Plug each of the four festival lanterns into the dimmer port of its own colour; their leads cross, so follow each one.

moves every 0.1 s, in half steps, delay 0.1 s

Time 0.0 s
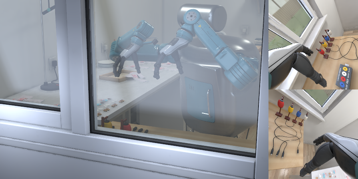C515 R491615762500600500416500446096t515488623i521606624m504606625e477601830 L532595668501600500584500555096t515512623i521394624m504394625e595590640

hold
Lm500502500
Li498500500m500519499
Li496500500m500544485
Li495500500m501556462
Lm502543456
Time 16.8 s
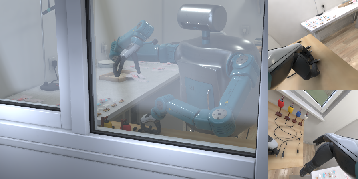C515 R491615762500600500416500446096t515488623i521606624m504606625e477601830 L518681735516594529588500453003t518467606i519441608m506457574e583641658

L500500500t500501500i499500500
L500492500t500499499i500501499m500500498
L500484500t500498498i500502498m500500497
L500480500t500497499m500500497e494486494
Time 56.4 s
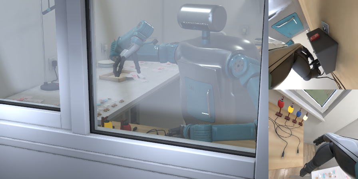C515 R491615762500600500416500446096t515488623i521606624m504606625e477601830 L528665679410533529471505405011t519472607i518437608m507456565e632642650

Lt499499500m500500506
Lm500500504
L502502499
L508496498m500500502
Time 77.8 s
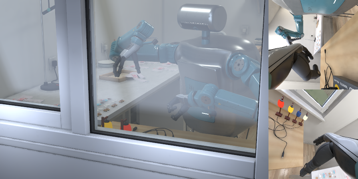C515 R491615762500600500416500446096t515488623i521606624m504606625e477601830 L534647698434575507527532409013t518473607i517434608m506456574e635631645

L476492537512484477500
L474490538513482475500
L472492538513482475500
L478494530508486481500
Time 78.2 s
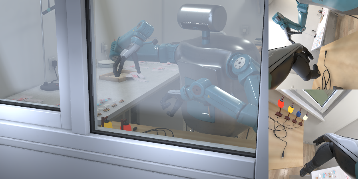C515 R491615762500600500416500446096t515488623i521606624m504606625e477601830 L529646706447584506543533416013t518473607i517434608m506456574e620637646

L490496516
L499498504501498497500
hold
hold
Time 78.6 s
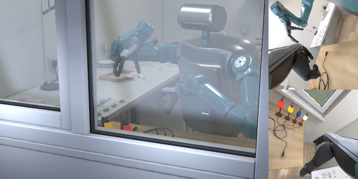C515 R491615762500600500416500446096t515488623i521606624m504606625e477601830 L527645710454589506551532420013t518473607i517434608m506456574e611640647

Le505492494
Le506474486
Le508460479
Le507454477
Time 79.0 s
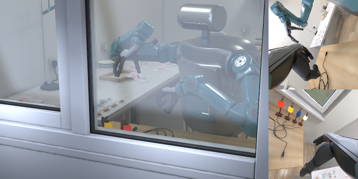C515 R491615762500600500416500446096t515488623i521606624m504606625e477601830 L527645710454589506551532420013t518473607i517434608m506456574e611637646

Le505456477
hold
hold
L500500500
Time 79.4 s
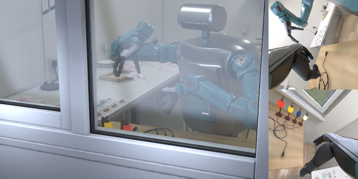C515 R491615762500600500416500446096t515488623i521606624m504606625e477601830 L527645710454589506551532420013t518473607i517434608m506456574e612629642

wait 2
L483516518507494489500
L465534536512486477500e435528521
L458542547512482473500
L460540546512480473500
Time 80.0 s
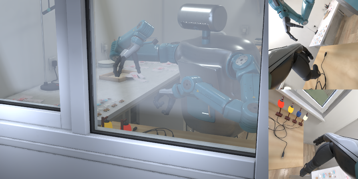C515 R491615762500600500416500446096t515488623i521606624m504606625e477601830 L524649714461592508557531424013t518473607i517434608m506456574e606633644

L460538544512480473500
L460538544512480473500
L458538545513482475500
L460540544513482475500
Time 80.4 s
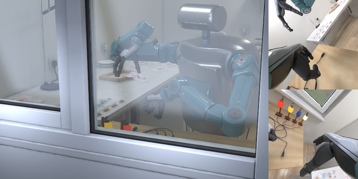C515 R491615762500600500416500446096t515488623i521606624m504606625e477601830 L516657724478597513573525436013t518473607i517434608m506456574e591639652

L459542542512482473500
L459542542512480473500
L456542541513480475500
L457542543515482474500
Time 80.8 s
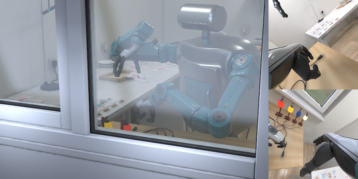C515 R491615762500600500416500446096t515488623i521606624m504606625e477601830 L507666733496598520585514449013t518473607i517434608m506456574e580644662

L457544543513482475500
L463540541511482475500
L477524526508488485500
hold
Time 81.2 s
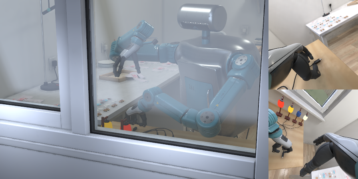C515 R491615762500600500416500446096t515488623i521606624m504606625e477601830 L499675742511595530592501461013t518473607i517434608m506456574e571647674

L498500501
hold
hold
L499514498
